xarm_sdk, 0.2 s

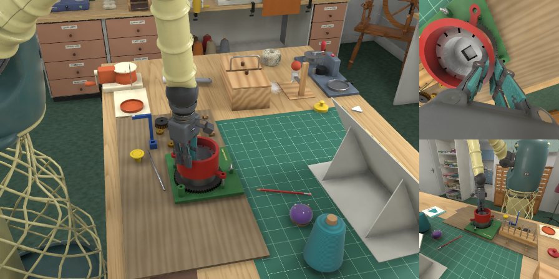R 532 -342 142, 3 2 -100, -82 -57 -4, 14. Base. Camera 218 -1276 919, 31 75 -58, 92 -38 0
arm.set_servo_cartesian([532.5, -341.6, 141.9, -177.9, 0.2, -55.5])
arm.set_gripper_position(106)
base.move(0.0, 0.0, 0.0)

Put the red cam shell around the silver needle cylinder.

arm.set_servo_cartesian([531.6, -342.5, 139.5, -177.3, 0.2, -55.5])
arm.set_gripper_position(55)
